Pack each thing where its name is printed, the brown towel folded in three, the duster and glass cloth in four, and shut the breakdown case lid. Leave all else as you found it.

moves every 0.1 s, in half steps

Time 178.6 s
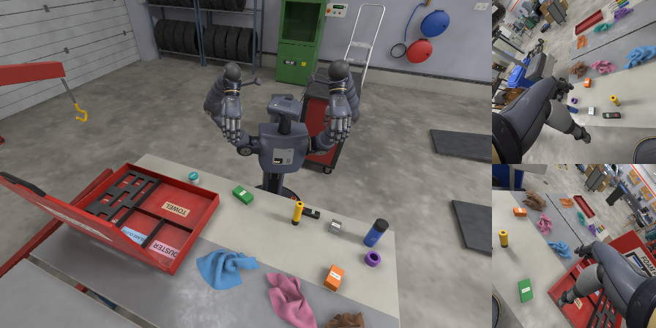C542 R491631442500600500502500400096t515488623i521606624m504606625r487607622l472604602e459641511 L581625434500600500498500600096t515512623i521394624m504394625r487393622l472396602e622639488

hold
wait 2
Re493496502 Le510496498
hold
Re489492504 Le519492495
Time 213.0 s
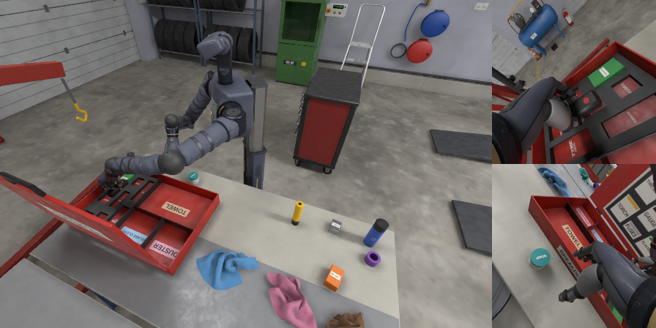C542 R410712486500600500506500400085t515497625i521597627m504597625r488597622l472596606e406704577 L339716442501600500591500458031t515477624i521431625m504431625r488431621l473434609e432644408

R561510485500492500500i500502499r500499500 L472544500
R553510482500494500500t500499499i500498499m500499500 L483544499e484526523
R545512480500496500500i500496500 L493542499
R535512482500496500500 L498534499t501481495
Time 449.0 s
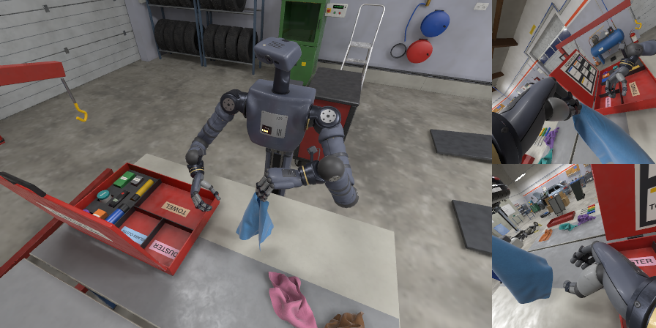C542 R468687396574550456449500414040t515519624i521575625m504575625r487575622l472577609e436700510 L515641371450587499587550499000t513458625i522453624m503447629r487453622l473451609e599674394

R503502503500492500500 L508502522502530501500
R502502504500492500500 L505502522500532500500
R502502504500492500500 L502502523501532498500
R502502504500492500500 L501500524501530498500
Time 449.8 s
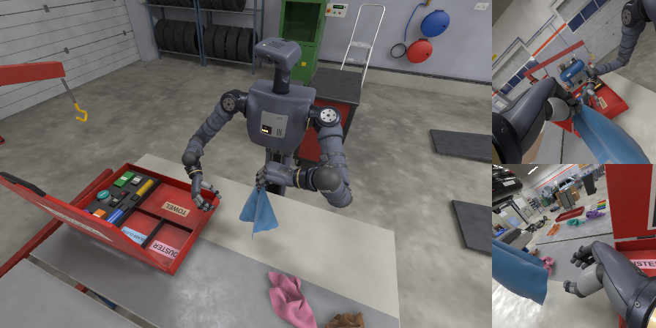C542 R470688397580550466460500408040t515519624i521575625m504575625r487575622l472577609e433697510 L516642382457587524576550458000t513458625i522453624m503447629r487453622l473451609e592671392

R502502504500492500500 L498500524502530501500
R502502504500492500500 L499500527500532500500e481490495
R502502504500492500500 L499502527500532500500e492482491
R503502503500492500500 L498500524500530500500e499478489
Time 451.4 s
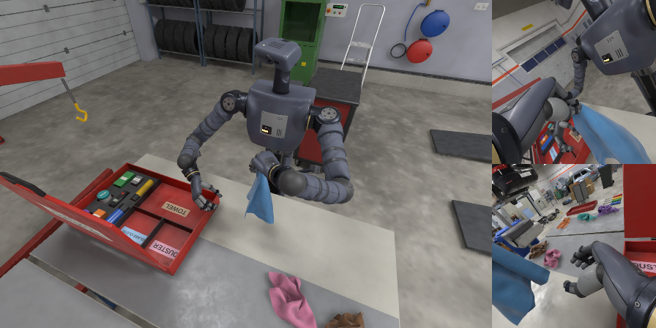C542 R471689400584550478475500403040t515519624i521575625m504575625r487575622l472577609e429694509 L516642398480587546536550421000t513458625i522453624m503447629r487453622l473451609e587658387

hold
hold
hold
hold
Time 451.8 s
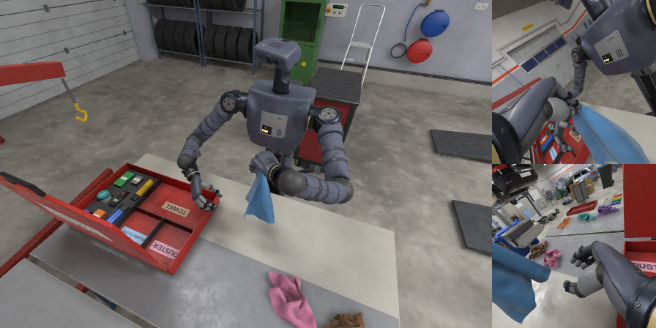C542 R471689400584550478475500403040t515519624i521575625m504575625r487575622l472577609e429694509 L516642398480587546536550421000t513458625i522453624m503447629r487453622l473451609e587658387

hold
hold
hold
hold
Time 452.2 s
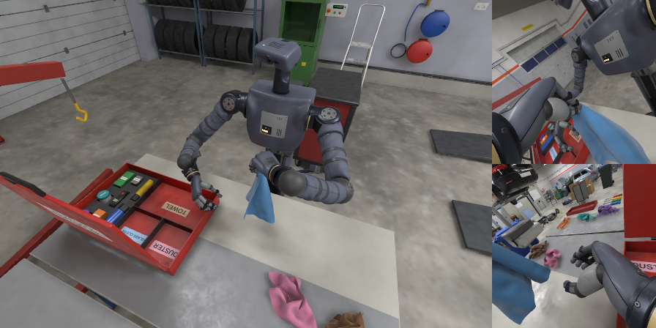C542 R471689400584550478475500403040t515519624i521575625m504575625r487575622l472577609e429694509 L516642398480587546536550421000t513458625i522453624m503447629r487453622l473451609e587658387

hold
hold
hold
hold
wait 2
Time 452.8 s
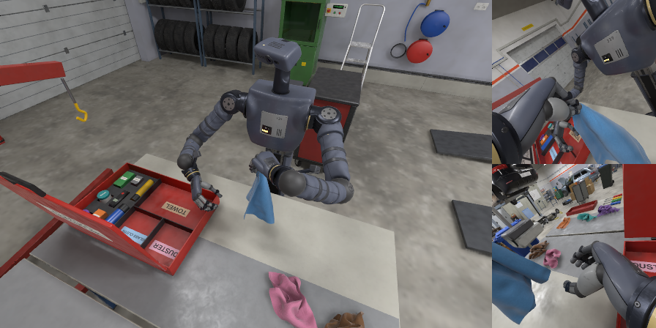C542 R471689400584550478475500403040t515519624i521575625m504575625r487575622l472577609e429694509 L516642398480587546536550421000t513458625i522453624m503447629r487453622l473451609e587658387

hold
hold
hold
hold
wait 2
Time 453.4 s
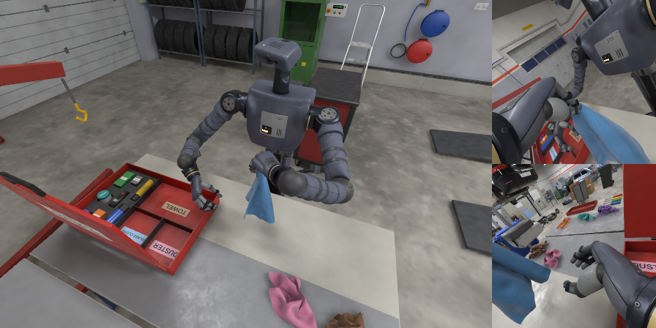C542 R471689400584550478475500403040t515519624i521575625m504575625r487575622l472577609e429694509 L516642398480587546536550421000t513458625i522453624m503447629r487453622l473451609e587658387

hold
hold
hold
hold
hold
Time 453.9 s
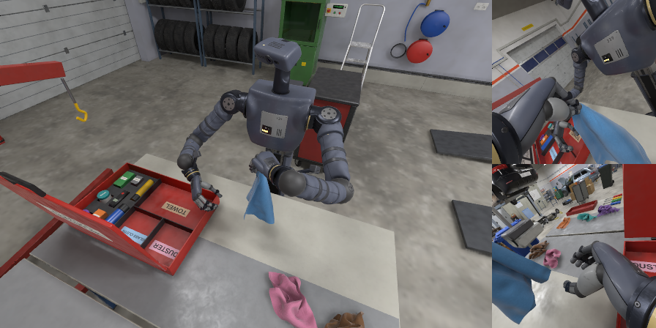C542 R471689400584550478475500403040t515519624i521575625m504575625r487575622l472577609e429694509 L516642398480587546536550421000t513458625i522453624m503447629r487453622l473451609e587658387

R501498498500496500500
R502496494499492502500
R501496486497484503500
R504494480498478506500t500499500l500501500
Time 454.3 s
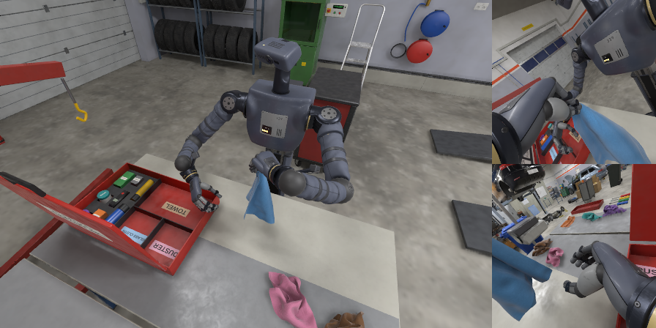C542 R471688398585551485483499401040t515519624i521575625m504575625r487575622l472577609e429694505 L516642398480587545536550421000t513458625i522453624m503447629r487453622l473451609e587658387

R506492474498472506500 L500500500
R505490471497468507500m500501500r500501500
R507490469498466509500
R507490469498466509500
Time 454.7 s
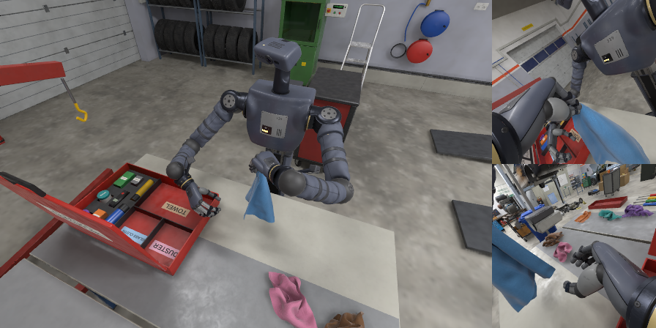C542 R473687392583556505508497400042t515519624i521575625m504575625r487576622l472578609e428691491 L516642398480587545536550421000t513458625i522453624m503447629r487453622l473451609e587658387

R507490469497468507500
R508490471497468507500t500499500i500501500
R508490471498466509500
R508490471498466509500m500501500l500501500
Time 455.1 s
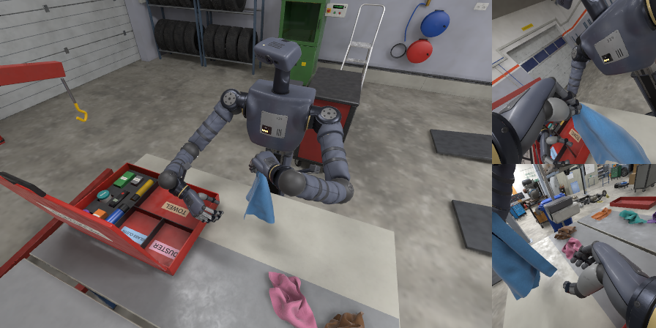C542 R474685386576561524533496406043t515518624i521576625m504576625r487576622l472578609e430685474 L516642398480587545536550421000t513458625i522453624m503447629r487453622l473451609e587658387

R508490471497468507500
R510490472497468507500
R514492476497468507500
R524496480497470507500r500501500
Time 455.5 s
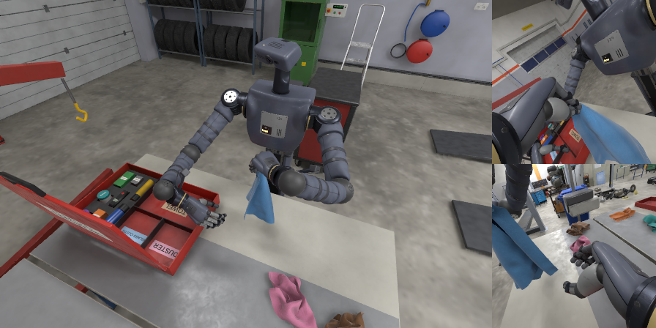C542 R476683381565565540555496417043t515518624i521576625m504576625r487576622l472579609e435676459 L516642398480587545536550421000t513458625i522453624m503447629r487453622l473451609e587658387

R534502486497472507500
R545508492497472507500
R551512497498474509500
R553514501499476507500e527482470
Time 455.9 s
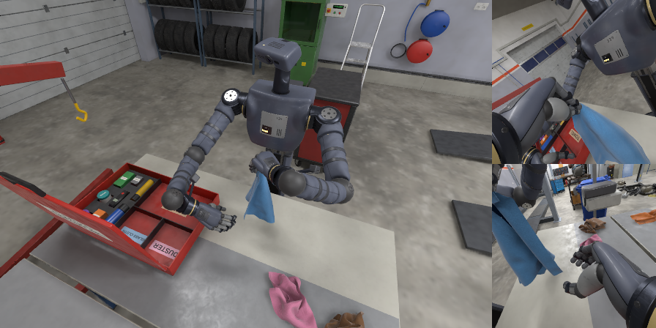C542 R484685380553569550570498428043t515518624i521576625m504576625r487577622l472579609e442671449 L516642398480587546536550421000t513458625i522453624m503447629r487453622l473451609e587658387

R549514503498478506500e518482478
R542516506497482503500e518492484
R535520510499488502500e514506496
R527522514499494502500
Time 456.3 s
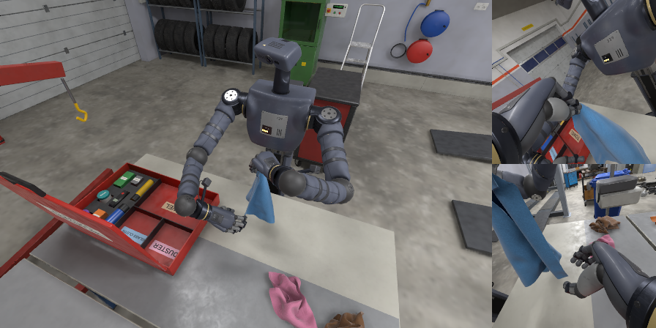C542 R494690382543571556579500439043t515518624i521576625m504576625r487577622l472579609e446669445 L516642398480587546536550421000t513458625i522453624m503447629r487453622l473451609e587658387

R521524519
R515524520
R512522517
R511518514
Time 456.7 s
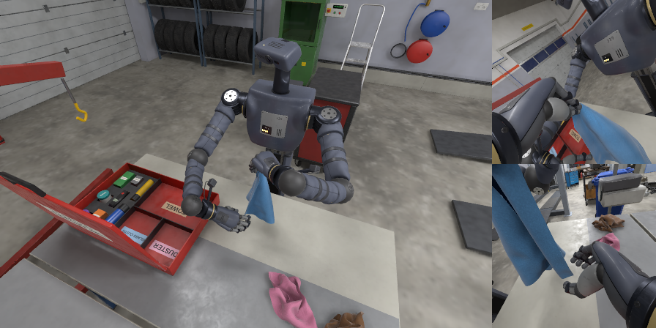C542 R498694386543571556580499439043t515518624i521576625m504576625r487577622l472579609e446674448 L516642398480587546536550421000t513458625i522453624m503447629r487453622l473451609e587658387

R508514512
R505508507
hold
hold
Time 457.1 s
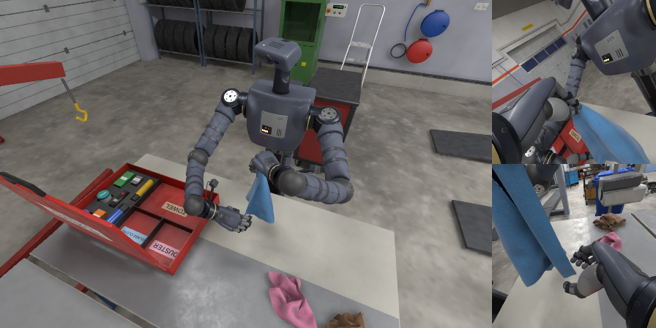C542 R498696387543571556579499439043t515518624i521576625m504576625r487577622l472579609e446676450 L516642398480587546536550421000t513458625i522453624m503447629r487453622l473451609e587658387

hold
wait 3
Rm500499500r500499500
R500502503
R502504504t500502500i500498500m500498500r500498500l500498500
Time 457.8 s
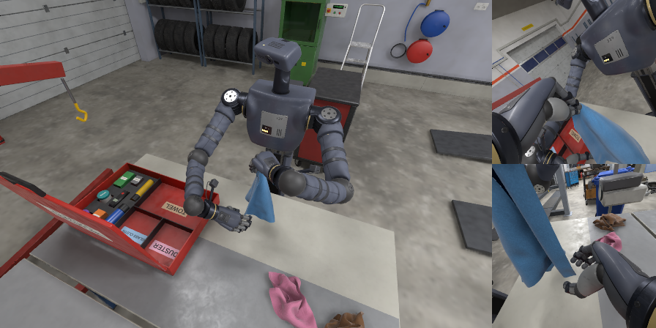C542 R499696387543571556579499439043t515518624i521576625m504576625r487576622l472579609e446676450 L516642398480587546536550421000t513458625i522453624m503447629r487453622l473451609e587658387

R505506507t500505500m500499500r500498500
R507508508502500501500t500503500m500497500r500497500l500497500
R505510507t500503500m500499500r500497500l500497500
R503508505t501509499i500496500m500497500
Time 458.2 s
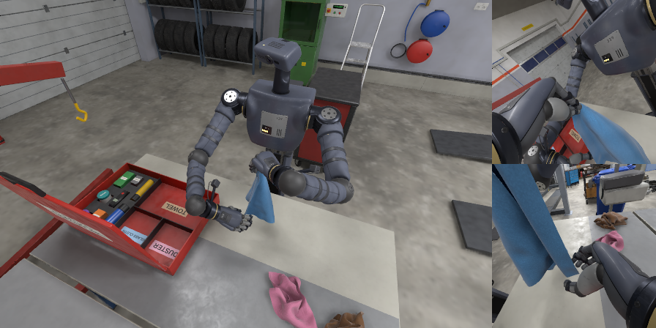C542 R500698389543571556580500439037t515521624i521574625m504573625r487573622l472575609e446678451 L516642398480587546536550421000t513458625i522453624m503447629r487453622l473451609e587658387

R502504504t500501500i500500501m500499500
Rt500507499i500497500m500497500
Rt499496500i500499500m500499500
Rt500500501i500496500m500496500r500497500l500496500
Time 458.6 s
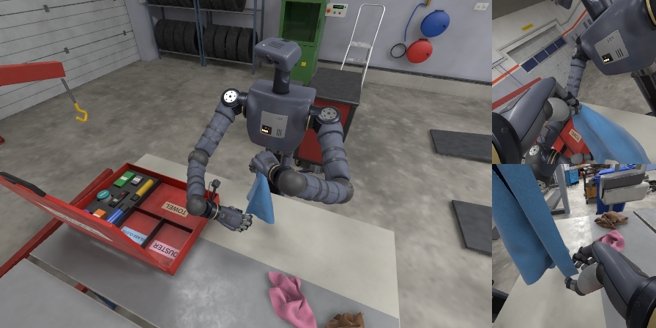C542 R500698389543571556580500439029t515527624i521571625m504571625r487572622l472574609e445678451 L516642398480587546536550421000t513458625i522453624m503447629r487453622l473451609e587658387

Rt500501500i500498500m500499500
Rt500501500i500498500m500498500r500497500
R502500501t500505499i500497500m500498500
Rt500502500i500496500m500496500r500496500l500497500
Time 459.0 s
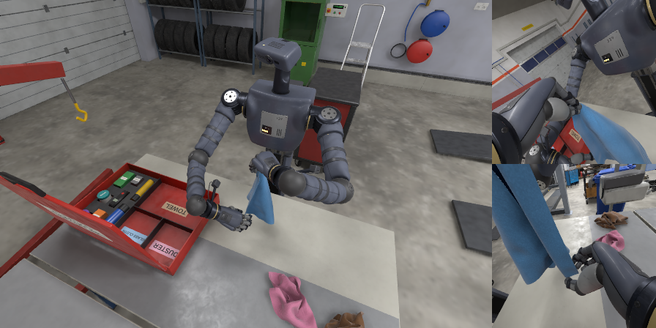C542 R500698389543571556579500439027t515526624i521569625m504569625r487569622l472571609e445678451 L516642398480587546536550421000t513458625i522453624m503447629r487453622l473451609e587658387

Ri500499500m500499500
Rt501507498i500496499m500498499
Rt500501500i500499500m500499500
Rt500506498i500496499m500497499
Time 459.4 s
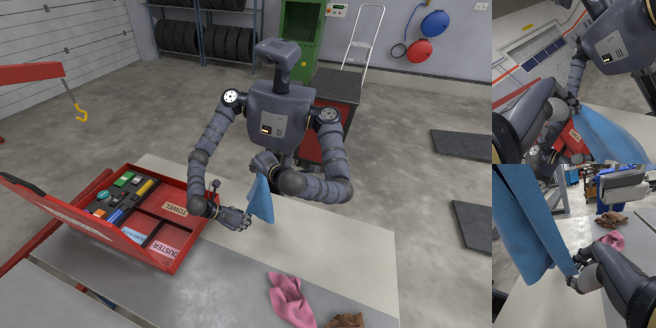C542 R500698389543571556579500439018t516532623i521564625m504566625r487565622l472568609e445678451 L516642398480587546536550421000t513458625i522453624m503447629r487453622l473451609e587658387

Rt501511497i500493498m500496499
Rt500498501i500501500m500501500r500496500l500496500
Rt500500501i500500501m500500501
Rt499492502i500505501m500502501
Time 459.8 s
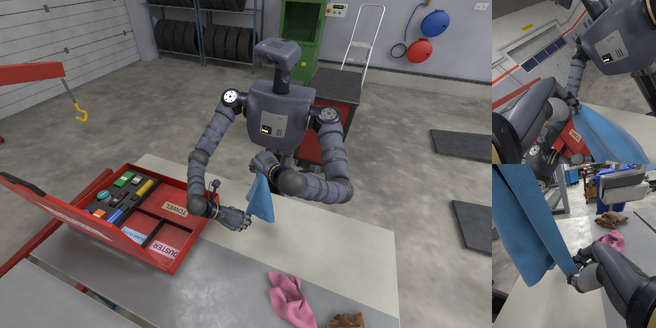C542 R500698389543571556579500439014t516534623i521563625m504565625r487562622l472565609e445678451 L516642398480587546536550421000t513458625i522453624m503447629r487453622l473451609e587658387

Rt500503500i500498500m500498500
Rt499499501i500498500m500497500
R500500500t500502500i500499500m500499500
Rt501509497i500495499m500497499
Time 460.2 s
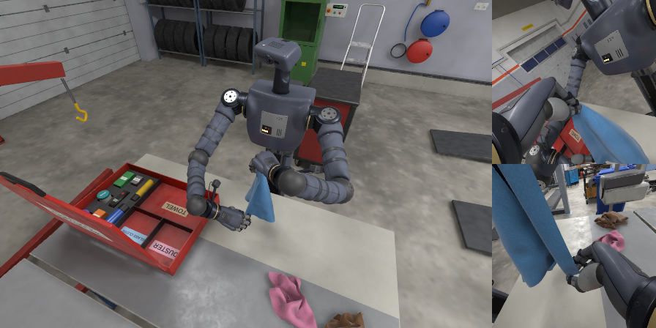C542 R500699389543571556579500439013t515534624i521562625m504562625r487561621l472564609e445678451 L516642398480587546536550421000t513458625i522453624m503447629r487453622l473451609e587658387

Rt500501500i499500500m500499500
Rt500505499i500498500m500498500r500497500l501497500
Rt499494502i500503501m500501501
Rt500502500i500498500m500499500r500498500
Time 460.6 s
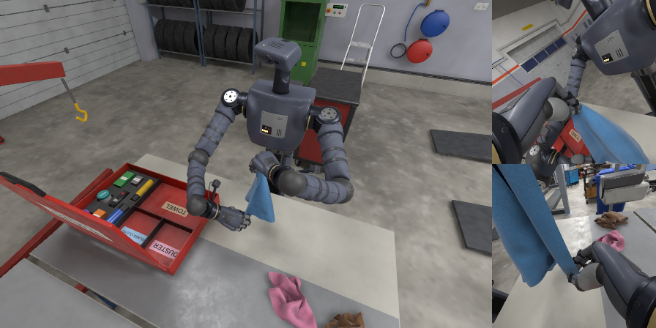C542 R500699389543571556579500439009t515537623i521561625m504561625r487559622l473561609e445678451 L516642398480587546536550421000t513458625i522453624m503447629r487453622l473451609e587658387

Rt499497501i500499500m500497500l500499500
Rt500502500m500499500
Rt501509497i500496499m500497499
Rt500501501i500497501m500496501r500497500l500497500
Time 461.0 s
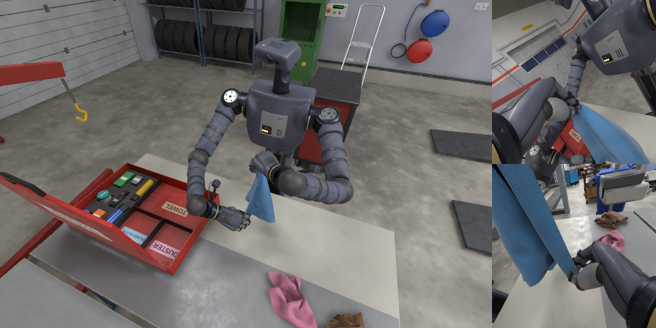C542 R500698389543571556579500439001t516542622i521557624m504558625r487559622l473561609e445678451 L516642398480587546536550421000t513458625i522453624m503447629r487453622l473451609e587658387

Rm500497501
Rt500500501i500499500m500499500r500495500l500496500
Rt501511496i500494497m500497498r500495500l500495500
Rt502517494i500491497m500495498r500495500l500495500
